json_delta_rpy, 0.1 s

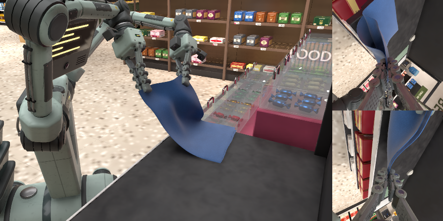R 352 -222 1100, 19 -64 -74, 56 -55 62, 2. L 481 -165 1087, -23 -80 -55, 57 -57 59, 3. Camera 243 -920 1350, 21 89 -41, 97 -24 -1

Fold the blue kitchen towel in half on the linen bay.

{"right": {"position": {"x": -5.0, "y": 3.4, "z": -3.6}, "rotation": {"roll": -0.4, "pitch": 0.0, "yaw": 0.0}, "grip": 0.00}, "left": {"position": {"x": -4.1, "y": 2.1, "z": -2.7}, "rotation": {"roll": -0.6, "pitch": -0.4, "yaw": -0.4}, "grip": 0.00}}
